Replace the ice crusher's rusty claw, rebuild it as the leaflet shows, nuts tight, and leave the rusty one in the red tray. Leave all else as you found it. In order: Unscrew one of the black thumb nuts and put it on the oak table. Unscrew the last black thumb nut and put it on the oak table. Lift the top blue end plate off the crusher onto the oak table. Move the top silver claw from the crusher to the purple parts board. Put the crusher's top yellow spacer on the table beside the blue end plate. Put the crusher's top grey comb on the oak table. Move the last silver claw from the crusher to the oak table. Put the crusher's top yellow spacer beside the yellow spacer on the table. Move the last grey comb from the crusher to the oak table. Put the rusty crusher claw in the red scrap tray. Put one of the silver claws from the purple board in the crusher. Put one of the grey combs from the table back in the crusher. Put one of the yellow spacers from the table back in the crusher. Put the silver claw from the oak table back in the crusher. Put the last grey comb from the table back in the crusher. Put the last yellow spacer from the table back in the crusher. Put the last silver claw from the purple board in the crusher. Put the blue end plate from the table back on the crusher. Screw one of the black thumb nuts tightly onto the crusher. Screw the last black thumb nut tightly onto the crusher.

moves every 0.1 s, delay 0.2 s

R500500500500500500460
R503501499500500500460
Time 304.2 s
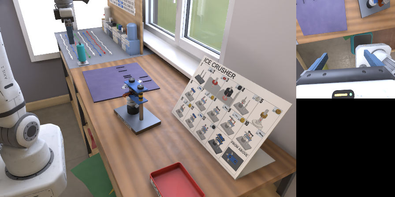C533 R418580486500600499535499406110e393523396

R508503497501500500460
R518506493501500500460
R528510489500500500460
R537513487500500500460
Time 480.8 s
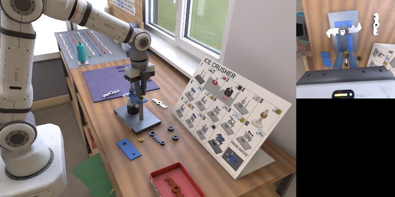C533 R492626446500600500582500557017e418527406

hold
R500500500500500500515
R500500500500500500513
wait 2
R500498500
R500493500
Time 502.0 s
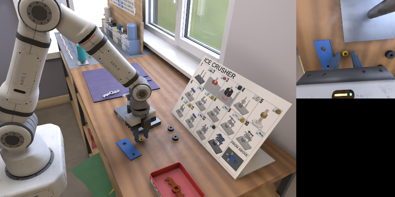C533 R493661417500600500582500557033e432532401

hold
R500499500500500500467
hold
hold
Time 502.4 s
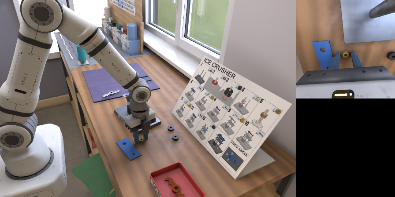C533 R493662417500600500582500557033e433532402

hold
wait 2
R500499500
R500494500
R500488500
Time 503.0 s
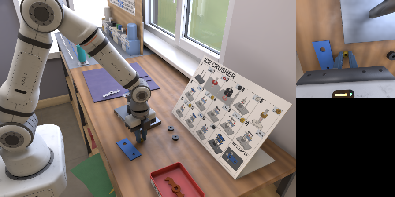C533 R493662417500600500582500557017e433532402

R499484500
R500484500
R500490500
hold
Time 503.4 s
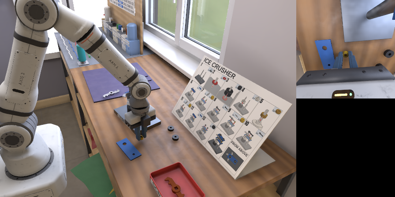C533 R493657417500600500582500557017e430531401

hold
R500493501500507500500
R500483503500514500500
R500470506500517500500
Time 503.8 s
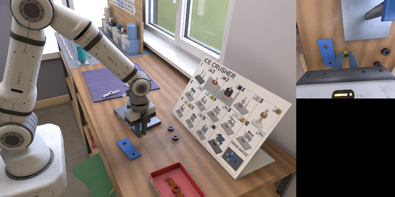C533 R493655417500600500582500557017e428530401

R499459509500517500500
R499451511501517500500
R499448512501516500500
R499447515500516501500
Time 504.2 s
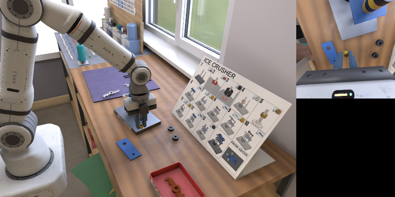C533 R493643419500600500593500536017e421527399

R499449520500517501500
R500455528500517501500
R500462536500516500500
R499476541501516500500
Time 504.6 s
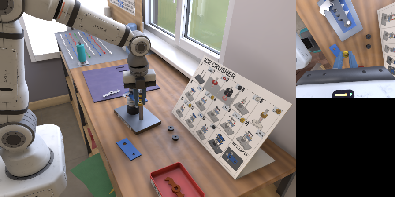C533 R493620426500600500599500512017e411525398

R499490540501516500500
R500502527501511501500
R500509514501505501500
R500508504500502500500
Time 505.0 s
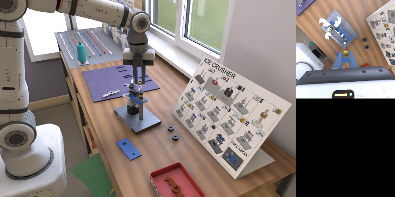C533 R492608442500600500599500487017e411525401

hold
R500500500
hold
R500500500
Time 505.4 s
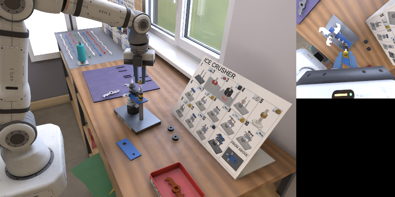C533 R492611446500600500598500482017e413526403

R500503500
R500505500
R500507500
R500507500
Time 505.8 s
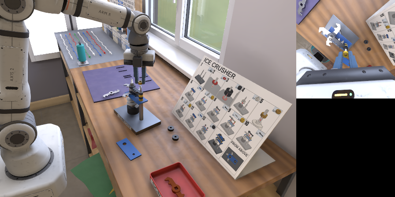C533 R492612446500600500598500482017e413526403

R500508500
R500510500
R500513500
R500516500
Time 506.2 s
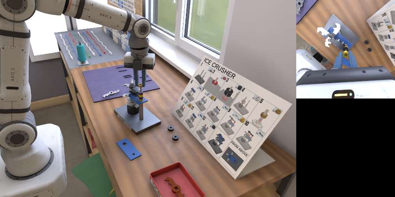C533 R492615446500600500598500482017e414526404

R501513500
R500509500
hold
hold
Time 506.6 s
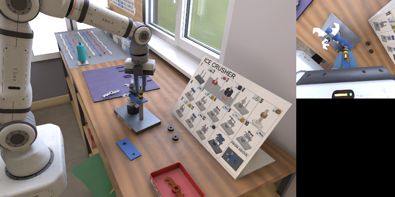C533 R493621446500600499598500482017e416527405

R500502500
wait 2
R500501500
R500500500500500500515
R500500500501500500513
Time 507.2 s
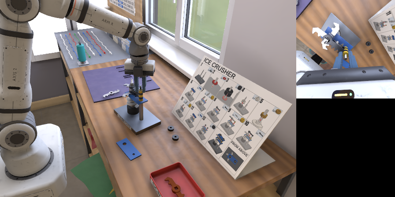C533 R492621446500600500598500482017e416527405

hold
R500499500500500500500
R500498500
R500493500
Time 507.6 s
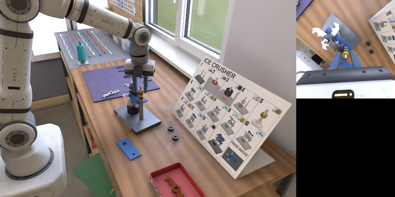C533 R492622446500600500598500482030e416527405

R500485500
R499475501
R496471504500501500513
R489478514500505500500
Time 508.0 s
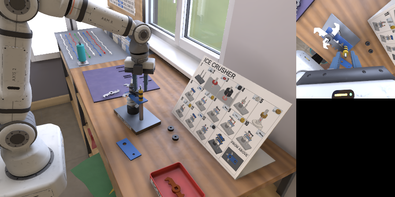C533 R493618446500600500598500482030e415526404

R481489525500510500500
R474497536500512501500
R470500542500513501500
R469502544500513500500
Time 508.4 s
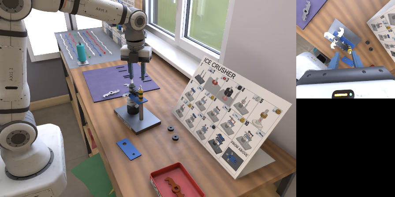C533 R488609452501600500597499475041e411525404

R469504544501513500500
R469510543501513501500
R470517541501513501500
R473525539501513500500
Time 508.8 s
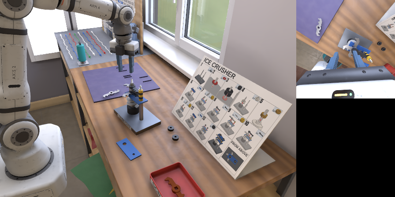C533 R475610471501600499590499456043e409526408

R476532535501513500500
R479539531501513501500
R481544527501513501500
R483546525501513500500
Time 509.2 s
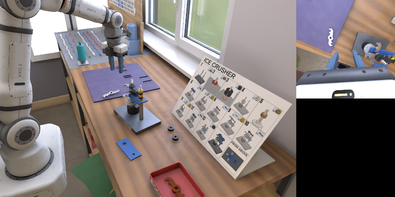C533 R463620487500600499579499439043e410528417

R483546523500513500500
R485544521500512500500
R488539517501511500500
R493529510501508500500
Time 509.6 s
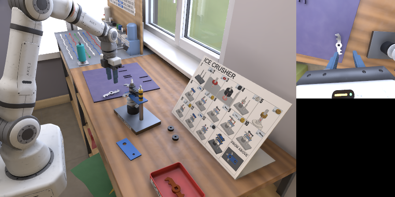C533 R455640498500600499566499425043e414533429

R497519504
R499509501
hold
hold
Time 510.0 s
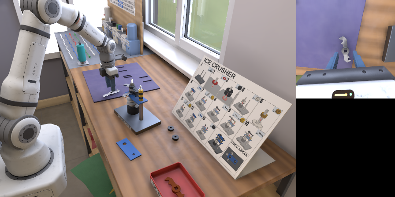C533 R451653503500600499556499417043e416537438

hold
hold
R500506500
R500513500
R500515500
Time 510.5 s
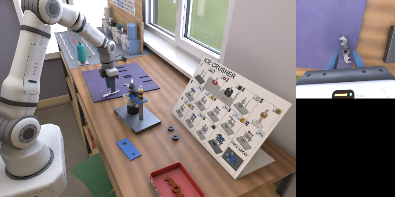C533 R451654503500600500557500418043e416538438

R500512500
R500507499
hold
hold
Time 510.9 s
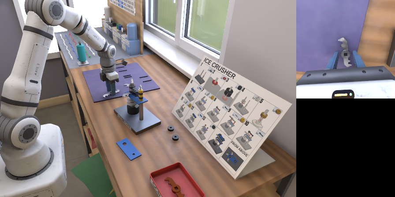C533 R451659503500600500557500418043e418540441

R500499500500500500460
R500500500500500500460
R500500500500500500460
R499500500500500500465
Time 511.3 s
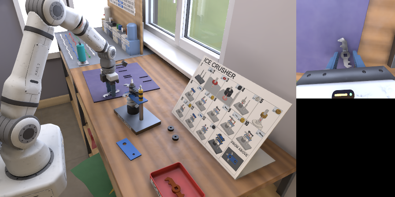C533 R451660503500600500557500418039e418540441

hold
hold
R500499500
R500493500
R500487500
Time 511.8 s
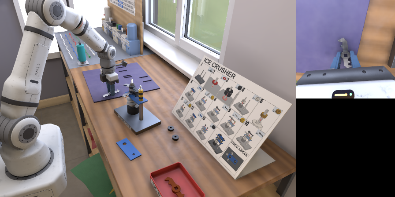C533 R451660503500600500557500418027e418540441

R500484500
R500484500
R500489500
hold
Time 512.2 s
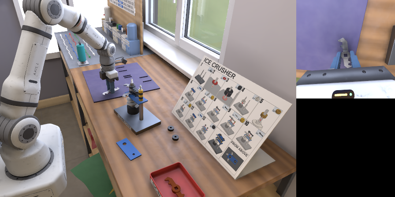C533 R451656503500600500557500418027e417538439

hold
R503495496
R506487492
R511476485
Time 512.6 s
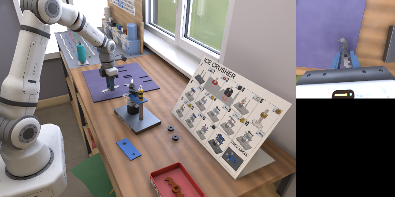C533 R451653503500600500557500418027e416537438

R515466479
R518460474
R519457473
R520456472
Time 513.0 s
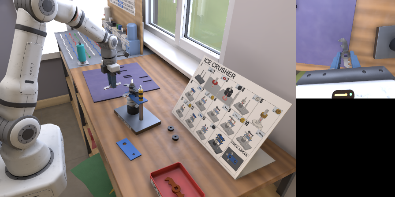C533 R456643497500600500557500418027e415533430

R520457471
R521459470
R523462468
R526467464
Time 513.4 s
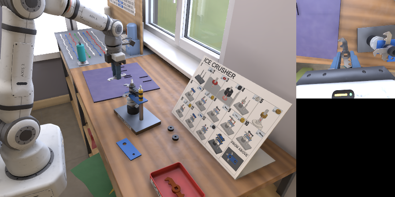C533 R464625485500600500557500418027e411528417

R528474462
R527484463
R524493467
R516502478
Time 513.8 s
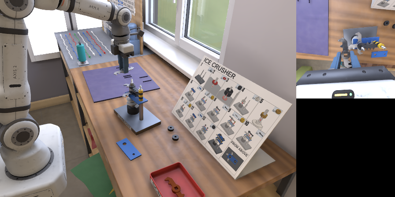C533 R475610470500600501557501418027e409526408

R508509490
R503508497
hold
hold
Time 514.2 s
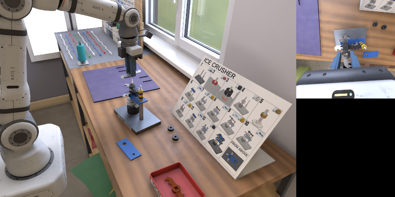C533 R482610460500600500557500418027e410525406

hold
R500503500
R500506500
R500507500
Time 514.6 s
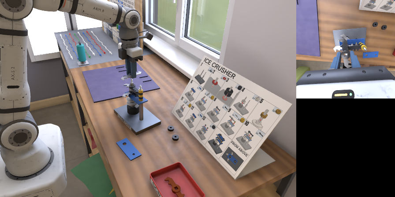C533 R483611460500600500557500418027e411526406

R499507500
R499507500
R500508500
R500508500
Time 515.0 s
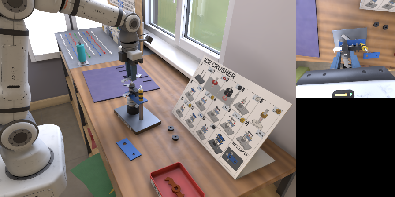C533 R483614460500600500557500418027e411526406

R500507500
R500508500
R500510500
R500510500
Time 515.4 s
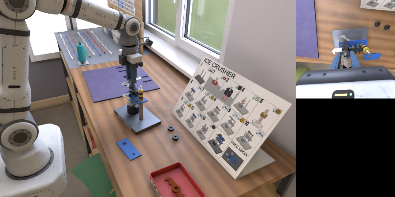C533 R483618460500600500557500418027e412526407

R500508500
R500504500
hold
R500501500500499500500
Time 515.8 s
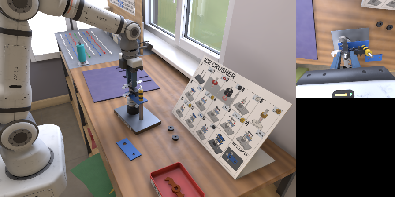C533 R483622460500600500557500418027e413526408

hold
hold
R500500500
R500500500500500500514
hold
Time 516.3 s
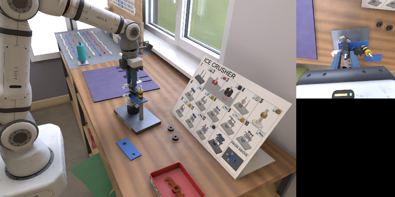C533 R483622460500600500557500418027e414526408

hold
hold
R500498500
R500493500
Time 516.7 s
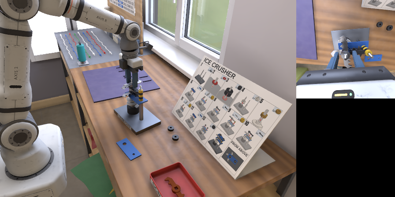C533 R483622460500600500557500418041e414526408

R499485499
R499475498
R500470496500499500522
R500477486500493500500
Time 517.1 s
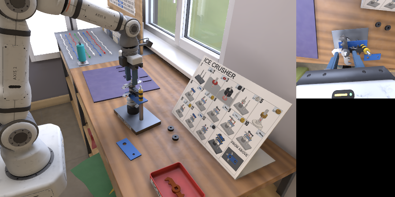C533 R483617460500600500557500418041e412526407

R499489475500486500500
R498496469500483500500
R499499468499482500500
R499502468499481500500
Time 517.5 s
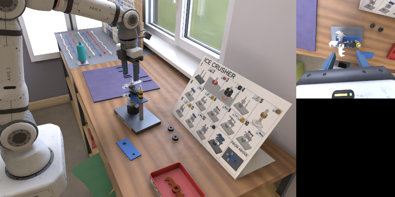C533 R482609452500600501568500427063e408525403

R499504468499481500500
R499506468499481500500
R499509469499481500500
R499513470500481500500
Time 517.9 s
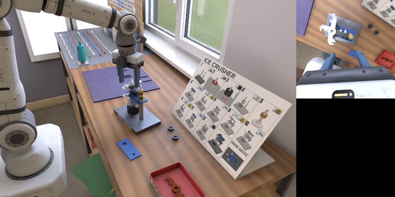C533 R482610438500600500586500449063e403523397

R499516472500482500500
R499519475499482500500
R500522477499481499500
R500525480499481499500
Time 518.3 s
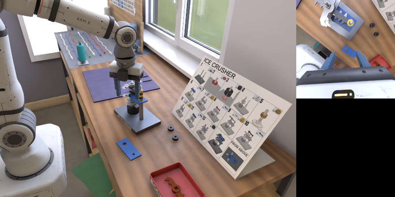C533 R481616425500600501597501475063e400523395

R499526482499481500500
R499528484500481500500
R500529486500481500500
R500529487499482500500
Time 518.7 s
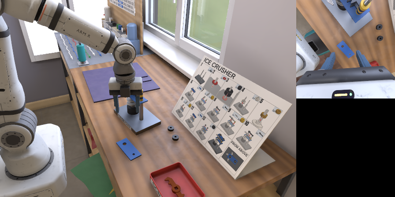C533 R481627417500600500600500504063e402523394

R500529487499482500500
R499530487500481500500
R499529487500481499500
R500529488500481499500
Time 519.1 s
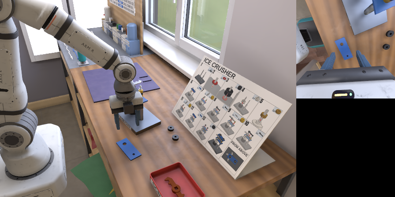C533 R481640411500600500595501532063e408524395

R500529489500483500500
R500524493500489500500
R500517497
R500509499
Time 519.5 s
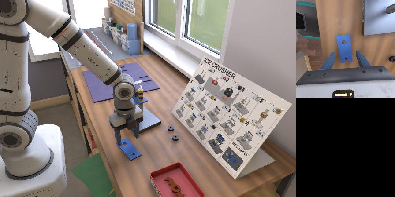C533 R481653406500600501583500556063e417526395

hold
hold
hold
R500505500
R500511499
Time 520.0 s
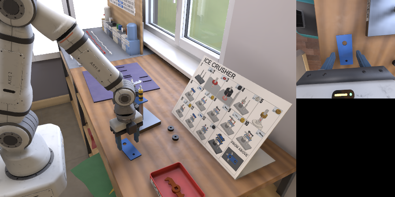C533 R481657405500600500582500557063e420527396

R500513499
R500510500
R499506500
R500502500
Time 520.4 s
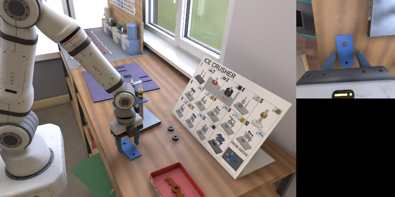C533 R481661405500600500582500557063e424528396

hold
R500499500500500500460
R500500500500500500460
R500500500500500500460
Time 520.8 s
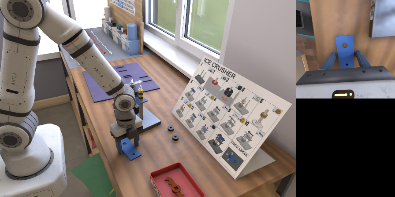C533 R481662405500600500582500557063e425528396

R500500500500500500460
R500499500500500500490
R500499500500500500490
R500499500500500500490
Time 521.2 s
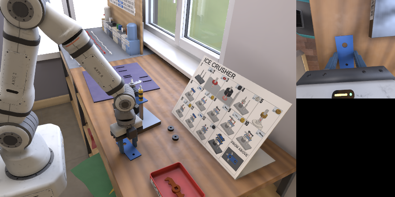C533 R481662405500600500582500557047e425528396

R500494500
R500488500
R500484500
R500484500
R500490500
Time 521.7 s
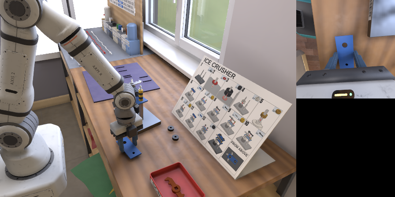C533 R481659405500600500582500557047e423528396

hold
hold
R500493501
R500485503
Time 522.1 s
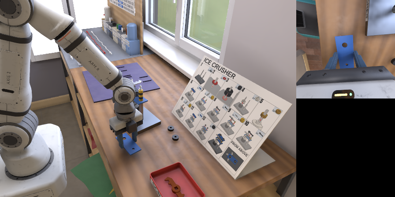C533 R481655405500600500582500557047e419527396

R500474506
R501464508
R501455509
R501451510
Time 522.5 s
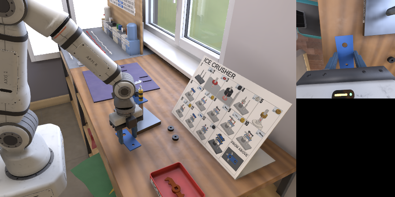C533 R481649407500600500582500557047e414525395

R501450513
R502451517
R503456524
R504462531
